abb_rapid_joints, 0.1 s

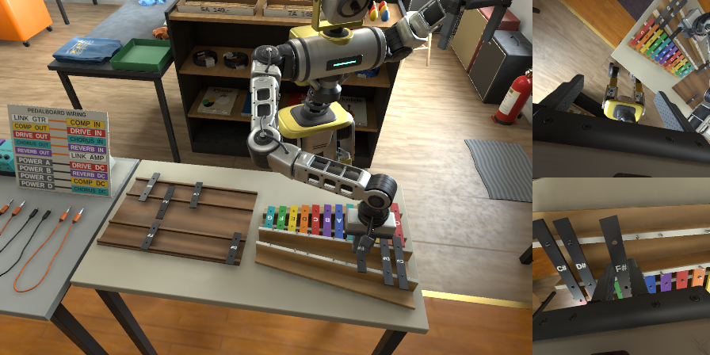R joints 75 23 -76 68 -106 91 70, 548 -142 98, 0 -1 -100, -46 -89 0, 21. L joints 147 21 -106 68 -42 115 -129, 385 122 537, 0 0 -100, 0 -100 0, 110. Torso joints 442. Base. Camera 944 -542 852, -67 24 -70, 34 94 0
T_ROB_R: MoveAbsJ [74.5,23.2,-76.3,67.7,-106.2,91.5,70.0], vmax, fine, tool0;
T_ROB_R: g_MoveTo 21.4;
T_ROB_L: MoveAbsJ [146.5,20.7,-105.6,67.7,-42.4,114.9,-129.5], vmax, fine, tool0;
T_ROB_L: g_MoveTo 110.0;
Set_torso [442.4];
Set_base [0.0,0.0,0.0];

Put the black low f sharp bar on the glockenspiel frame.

T_ROB_R: MoveAbsJ [73.7,22.7,-76.5,66.8,-106.6,90.1,69.6], vmax, fine, tool0;
T_ROB_R: g_MoveTo 0.4;
Set_base [-0.2,0.0,0.0];
